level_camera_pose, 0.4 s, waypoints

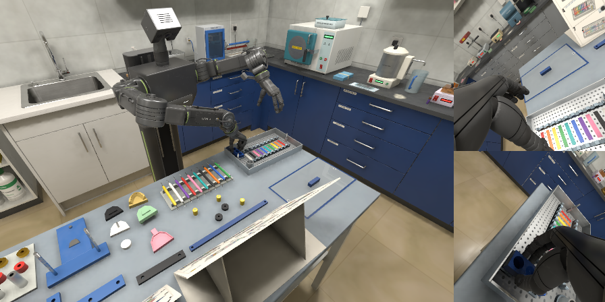R 42 618 842, -10 99 -13, 82 15 55, 23, tips 13 20 104, 20 56 105, 5 56 105, -8 35 47, -18 35 43. L 177 418 877, 0 100 0, -73 0 68, 81, tips 13 10 103, 18 -89 104, 3 -90 105, -11 -90 102, -24 -88 86. Base. Camera 647, 0 60 80, 100 0 0
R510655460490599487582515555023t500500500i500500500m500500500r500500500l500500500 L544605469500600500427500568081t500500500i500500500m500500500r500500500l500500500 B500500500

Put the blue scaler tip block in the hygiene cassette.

R510655461487599491582516555008t501514496i499492498m500493498
